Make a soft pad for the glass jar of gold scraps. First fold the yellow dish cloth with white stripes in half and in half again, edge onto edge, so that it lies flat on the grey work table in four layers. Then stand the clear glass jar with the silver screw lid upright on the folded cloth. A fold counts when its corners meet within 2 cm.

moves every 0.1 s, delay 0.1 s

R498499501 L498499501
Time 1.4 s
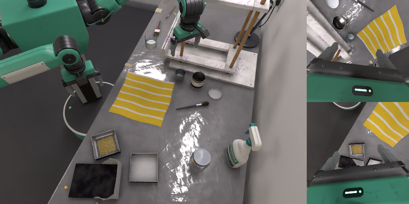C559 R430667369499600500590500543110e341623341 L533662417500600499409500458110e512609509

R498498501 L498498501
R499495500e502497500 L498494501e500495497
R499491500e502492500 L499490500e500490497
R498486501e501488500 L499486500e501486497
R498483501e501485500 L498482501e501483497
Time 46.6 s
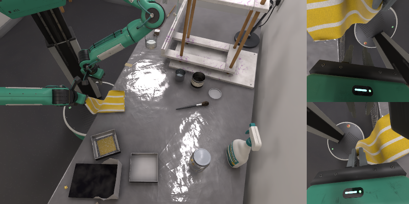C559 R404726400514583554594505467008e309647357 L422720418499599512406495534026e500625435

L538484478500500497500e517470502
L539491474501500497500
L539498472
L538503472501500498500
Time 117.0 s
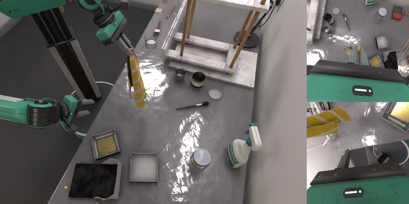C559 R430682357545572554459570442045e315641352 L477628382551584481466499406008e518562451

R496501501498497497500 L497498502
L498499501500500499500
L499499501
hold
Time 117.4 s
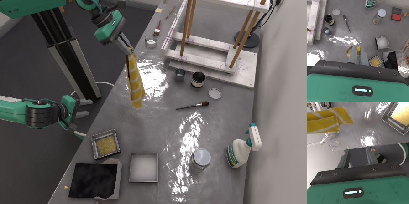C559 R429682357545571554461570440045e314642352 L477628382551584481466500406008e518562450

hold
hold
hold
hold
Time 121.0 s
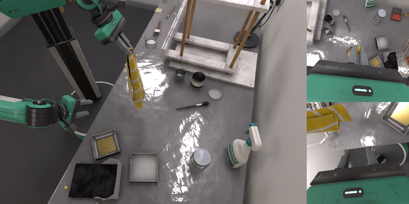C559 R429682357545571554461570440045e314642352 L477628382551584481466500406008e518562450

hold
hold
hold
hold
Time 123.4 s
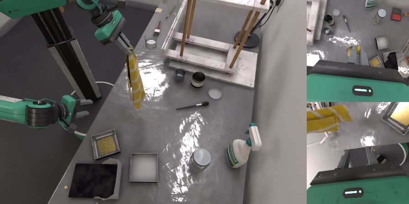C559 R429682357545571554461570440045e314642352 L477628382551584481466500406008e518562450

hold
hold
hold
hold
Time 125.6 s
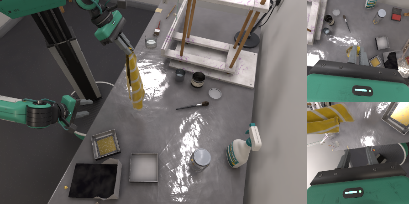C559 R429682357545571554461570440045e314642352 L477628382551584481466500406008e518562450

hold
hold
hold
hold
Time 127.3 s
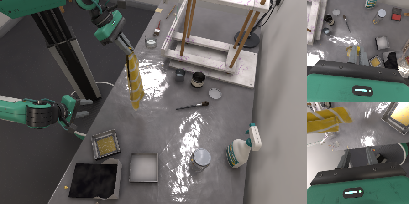C559 R429682357546571554462570440041e314642353 L477628382551584481465500406008e518562451

R501500504498498495500 L499499501501504501500e501497503
R501500504498498495500 L498499501501505501500
R501500504497498494500 L498499501501506501500
R502501504497498493500 L498499502501507501500
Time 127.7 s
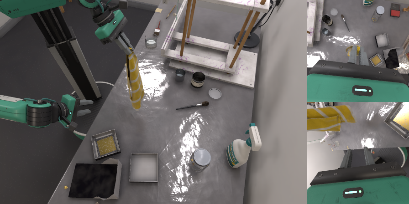C559 R430682358549569553469571437034e313643354 L477628382548585478458501409008e519561453

R503501505497497492500 L499499501501508502500
R504501505496497491500 L499499501502508502500
R504501506495496490500 L499499501502509502500
R504501507495496489500 L499499501502511502500
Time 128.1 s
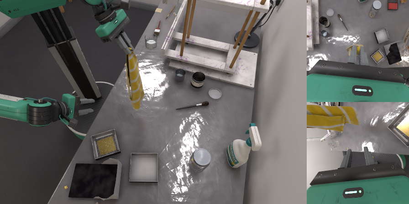C559 R432683360556565552482571432034e311646356 L477628382542587475447501415008e520562457

R505501508494496487500 L499499501501513502500
R506502509493496486500 L498499501501514502500
R507502509493495486500 L498499501501514502500
R508502510492495485500 L499499501501515502500
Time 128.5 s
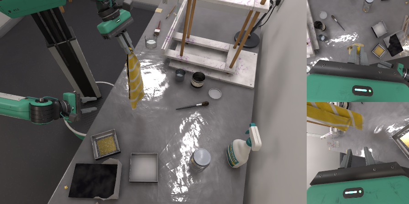C559 R435684364564558550500566425034e309651361 L477628382534589469431501427008e522563464

R508502510492496485500 L499499501501515502500e503501516
R508502510492497486500 L499499501500515501500
R508502510492497486500 L498499500499515501500
R508501510491497485500 L498500501499515501500
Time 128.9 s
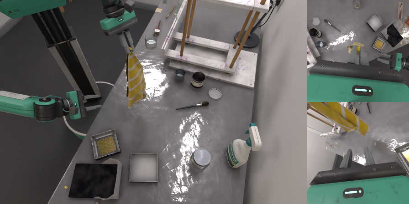C559 R439685367573549548518555418034e309656366 L477628382525589462417499445008e524565472

R508503510491497485500 L499500501499515501500
R509502510491497486500 L498499501499515500500
R509502510491497486500 L498499500498515500500
R508502510491498486500 L498499500498514500500
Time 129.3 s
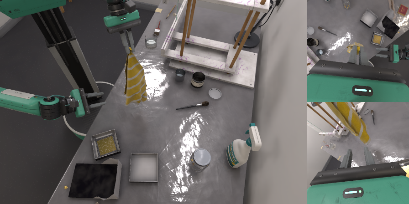C559 R443686372580538546532538413034e309662373 L477628382515588456407498465008e525567479

R507501509491499488500 L499499501498513500500
R507501508492499489500 L498498501498512500500e501502512
R506501507493499490500 L498499501498510500500
R506501507494499492500 L498499500498509499500
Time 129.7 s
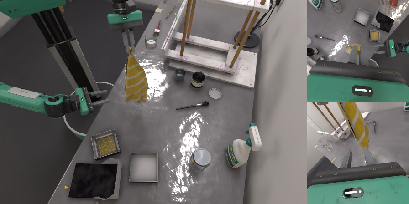C559 R447687375586529543539520410034e311666380 L477628382506587451401498483007e525569485

R505501506495500493500 L498499500498508499500
R504500505495500493500 L498499501498507499500
R503500505496500494500 L499499501498506500500
R503500505496500495500 L498499501498505500500
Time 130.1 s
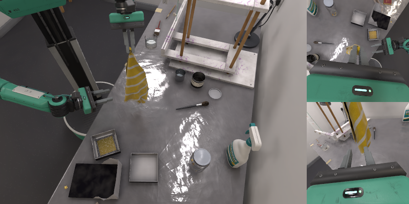C559 R449688377588524542540512409034e312668384 L477628382502585448400498492007e525570488

R502500504497500495500 L498499501499504499500
R502500503497500496500 L498499501499504499500
R502500503497500497500 L498499500499504500500
R502499503498500497500 L498499501499503500495
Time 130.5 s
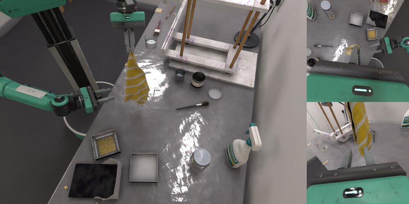C559 R451688378589520541541505409034e314670387 L477628382500584446400499499004e525571490

R501499503498500497500 L498499501499503499500
R500499503498500497500 L498499501499503499500
R500500502
R499500501499500499500
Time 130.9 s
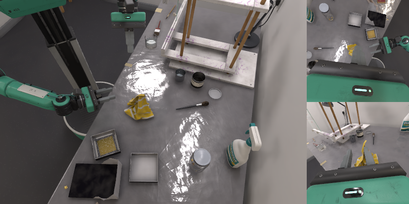C559 R452688379590518540541501409034e315671389 L477628382499584446400500502000e525571491

hold
hold
hold
hold
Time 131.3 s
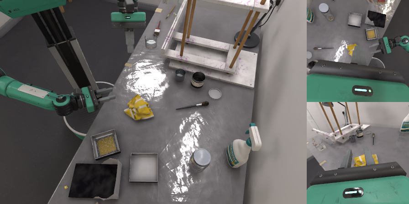C559 R452688379590518540541501409034e315671389 L477628382499584446400500502000e525571491

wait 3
R491502497501500506500 L495517501502501495528
R483506493502500512500 L491536502503502490500
R479509491502500515500 L489547502504503487500
R480509491502500516500 L489548503505504486500e498509461
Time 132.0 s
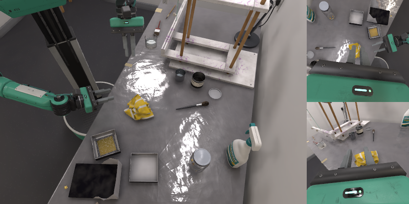C559 R447691377586530541540508409034e310667382 L475641383507586449401511505028e526574482

R482509493502500517500 L490550505506504485500e496511456
R483509494502500518500 L491550507505503486500e495516458
R484509495502501517500 L492550508505503486500e493520458
R486508494502501517500 L492548509506503486500e491522458
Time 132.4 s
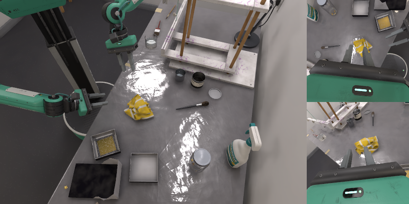C559 R440695374577550541536520409034e307661373 L471663385522587456406531512028e524580465

R487509495502501517500 L492548509507503487500e487526458
R488509495501502517500 L492549509507503487500e485526458
R489510496501502517500 L493549510506503487500e483530462
R491509496501502517500 L493548512506504487500e482542473
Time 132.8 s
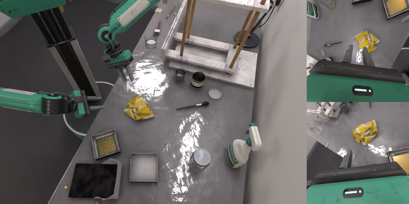C559 R435700371563567540527530409034e309656366 L468685388537585463414546520028e518592447

R493508498501502517500 L494548513507503487500e481545478
R495508499500503516500 L495548514508503487500e479541478
R496509499500503516500 L496547514507503488500e479543486
R496509499500503516500 L496545514507503489500e479542490
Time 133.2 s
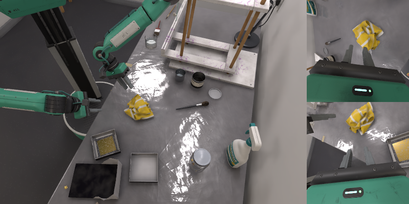C559 R433703370549578539517535408034e315652362 L467703393550581470423558529028e510611439

R498507500500502513500 L496538513506502490500
R499505501500502510500 L497529510505502492500
R499502500499501506500 L498515506
R499500501
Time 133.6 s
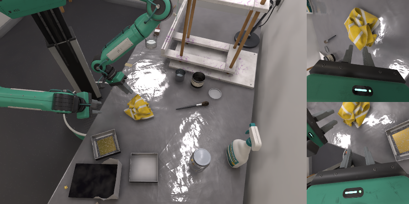C559 R433707370535586537507537407034e321650360 L466719398559577475432564536028e503621436

R499499502 L499499501
hold
L499500501500500499495
L498504504497502496500e496511504
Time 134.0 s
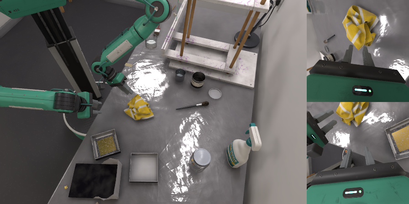C559 R433707370535586537507537407034e321650360 L466719398559576475433564536023e503622436

L497508507494503493500e493521509
L497511509492504491500e490524508
L498512508492504490500e489525508
L501513506493504491500e490525512
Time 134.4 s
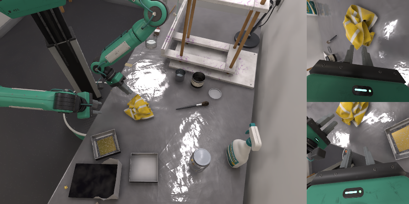C559 R433707370535586537507537407034e321650360 L465723400565567466441574533023e499631440

L504514503494504492500e492523515
L506512500496503494500e495516514
L506508498498501497500e498509510
L504504498
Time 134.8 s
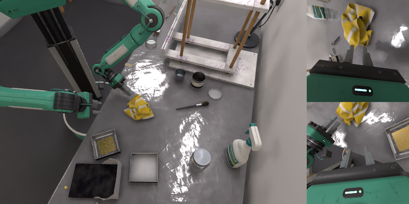C559 R433707370535586537507537407034e321650360 L468729401571557459451582530023e497638445

hold
hold
hold
L504499497499500500500
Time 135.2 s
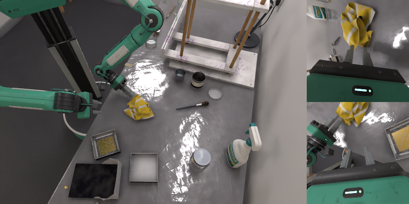C559 R433707370535586537507537407034e321650360 L468729401571557459451582530023e497639446

L508499494
L510499493
L510500493
L510501494
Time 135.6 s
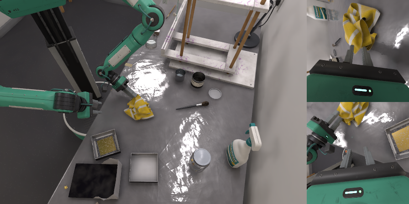C559 R433707370535586537507537407034e321650360 L472730398571557458451582529023e498637446

L508501495
L504500497
hold
L499499501
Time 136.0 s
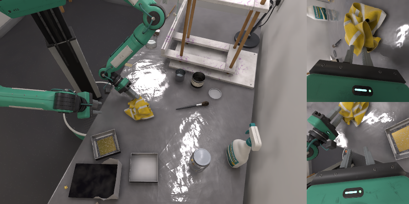C559 R433707370535586537507537407034e321650360 L475730396571557458451582529023e499636446

L499499501500501500490
hold
L499499501499500500491
hold
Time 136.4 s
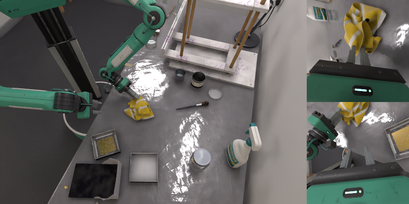C559 R433707370535586537507537407034e321650360 L475730396570557457451582529014e499636446

hold
L499499500500500500493
hold
hold
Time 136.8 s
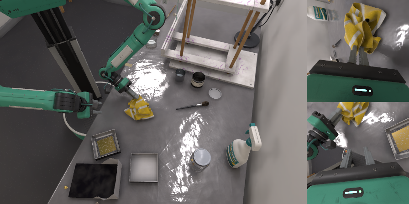C559 R433707370535586537507537407034e321650360 L475730396570557457451582529004e499637446

L499499501500500500504
L499499501500500500495
hold
hold
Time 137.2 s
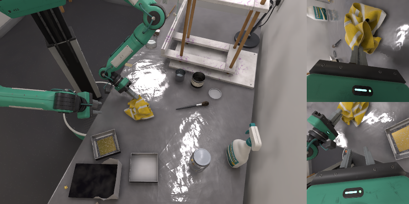C559 R433707370535586537507537407034e321650360 L475730396570557457451582529002e499636446

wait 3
L500497500
L502488500503500500500
L504479500506501500500e512482497
R500499501 L508476500511502501500e516474496
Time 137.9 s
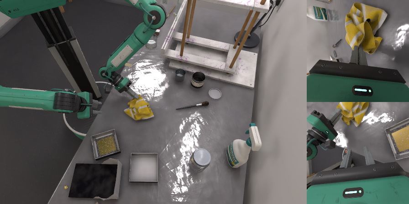C559 R433707370535586537507537407034e321650360 L476726396570559459451581533002e502633446

R501499501 L512478501516502501500e517472497
R501499502 L513481501519503502500e514473497
R500499502 L512486501520503502500
R500499501 L511489501519504503500
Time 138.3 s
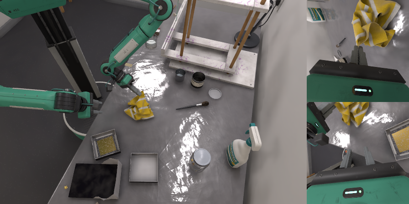C559 R433707370535586537507537407034e321650361 L480719396567569471451570551002e508622445

R501499501 L511491501519504503500
R501499502 L512492501519505504500
R501500503 L513493501519505504500
R502501504 L513494502518506505500e506481497
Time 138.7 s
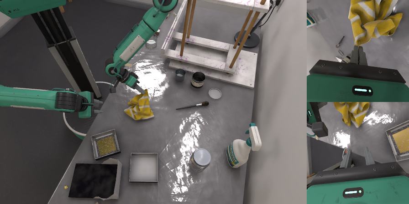C559 R434707371535586537507537407034e322650361 L487715396560579489452547574002e512613445

R504501505 L512495501517507506500e505481496
R505501506 L513496501516508507500
R505501508499500500500 L515497501516509507500
R506502509 L515498501515509508500
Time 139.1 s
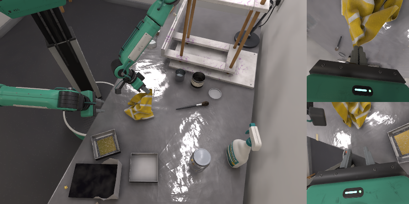C559 R437708373534587536507536407034e325651362 L493714397551586502458523588002e514606445

R507502509499501499500 L515498501514510509500
R507502509498501499500 L515499501513511510500
R507502511 L515500502512511510500
R508503512 L515500501511511510500
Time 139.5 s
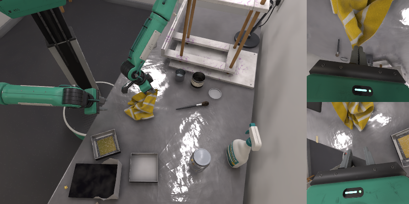C559 R440709377535587534507534406034e327652363 L500714397540591512471500596002e516601447

R508504511499500500500 L516500501511512511500
R509503511498500499500 L516501501510512512500
R509503512498501499500 L514501501508512511500
R506503510 L511501501506510509500e501496501
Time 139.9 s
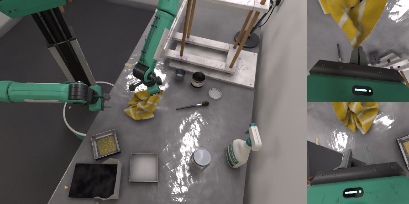C559 R444711382536587532506532406034e331653366 L507715397527594519490483598002e518599450

R504502508 L508500501504507507500
hold
L500499501
R498499500499500500500 L499499501
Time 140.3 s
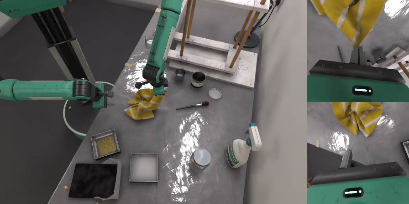C559 R446712384536587532506532406034e332654367 L509715397522595520497480598002e518598450

L499499501500501500500
R499499501
hold
R500500501500499499497
